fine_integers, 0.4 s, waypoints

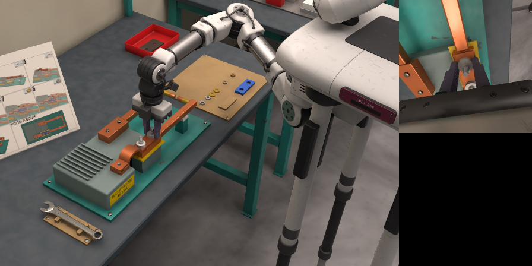R 582 275 965, 0 1 -100, -98 -18 0, 27. Base. Camera -383 1175 2044, 51 -59 -63, -73 -68 5
58206,27497,96516,-24094,20080,28,2685,0,0,0

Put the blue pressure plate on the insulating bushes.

58206,27499,96416,-24098,20093,38,3986,8,-1,0
